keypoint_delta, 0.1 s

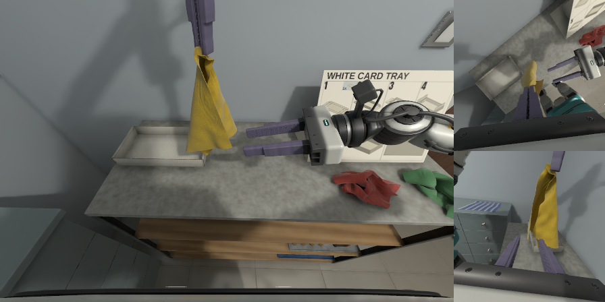R 56 260 260, -92 34 17, 19 1 98, 50. L -40 81 320, 0 100 0, 87 1 -49, 2. Base. Head 0 49. Camera 1351, 0 75 66, 100 0 0

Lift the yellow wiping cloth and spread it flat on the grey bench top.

R467509504501500505499500495 L500500500503500499496500503 B500500500 E501500
